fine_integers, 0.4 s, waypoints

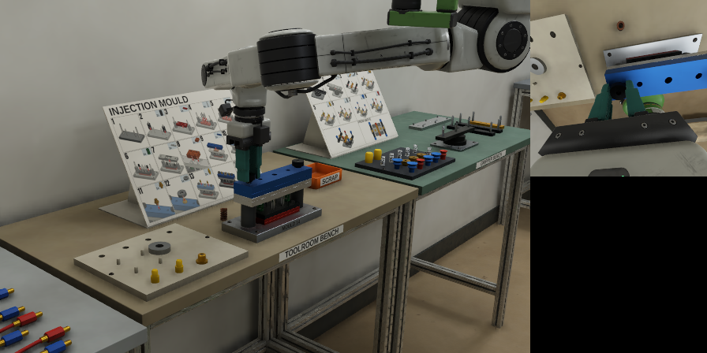R 808 -28 142, 0 0 -100, -28 -96 0, 27. Base. Camera 229 1244 570, 37 -88 -30, -92 -40 2
80821,-2768,14162,31085,-4499,-39,2700,0,0,0

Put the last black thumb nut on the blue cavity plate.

80933,-2723,14224,30143,-8823,-29,4200,8,-2,0
